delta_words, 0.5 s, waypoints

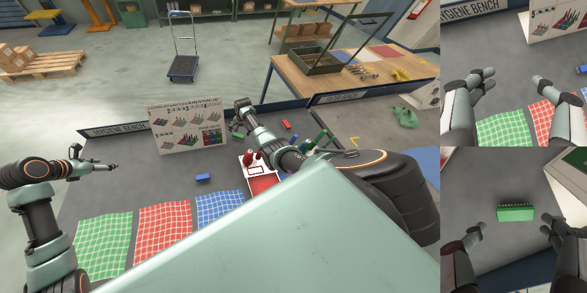R 124 720 597, 5 99 13, -92 0 38, 92, tips 0 -55 145, 12 54 146, -12 54 147. L -469 538 270, 7 85 53, 99 0 -13, 61, tips 0 40 145, 12 -38 146, -12 -39 146. Base. Head -28 56. Camera 788, 0 83 56, 100 0 0

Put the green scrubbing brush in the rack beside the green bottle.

R left 4 down 36 tipaway 1 open 1t500501501i500500501m500500500 L up 1 tipaway 0 open 1t500500500i500500500m500500500 B500501500 E501500
